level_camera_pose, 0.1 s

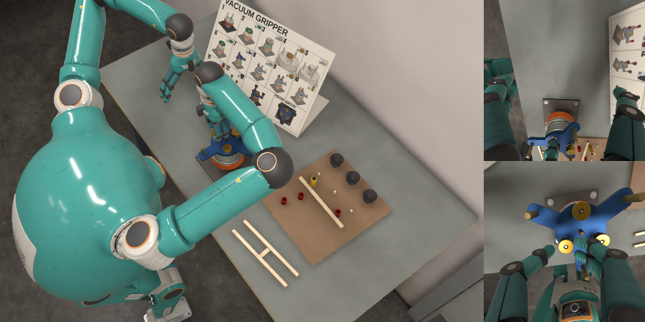R -82 1124 771, 0 100 0, 49 0 -87, 29, tips 0 -23 145, 12 22 147, -12 22 147. L -168 1118 931, 0 100 0, 82 0 57, 126, tips 0 84 140, 12 -83 141, -12 -83 141. Base. Camera 1284, 0 86 51, 100 0 0
R479781443500600500549500413029t500500500i500500500m500500500 L458779483500600500582500557126t500500500i500500500m500500500 B500500500

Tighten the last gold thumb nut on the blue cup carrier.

R479782443500600500584500445028 L458780483499600500582501557126t500501500i500501500
